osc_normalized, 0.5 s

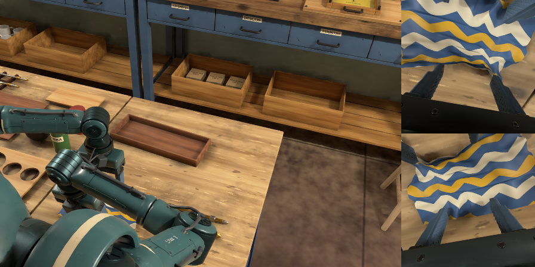R 369 26 26, 20 0 -98, 0 -100 0, 70. L 469 41 29, -2 0 -100, -6 100 0, 78. Base. Camera -148 -415 816, 74 23 -63, 33 -94 4

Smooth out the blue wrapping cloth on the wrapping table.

[-0.003, 0.002, -0.059, 0.000, 0.000, 0.000, -0.28, 0.006, 0.009, -0.077, -0.005, -0.036, -0.064, -0.42, 0.000, 0.000, 0.000]
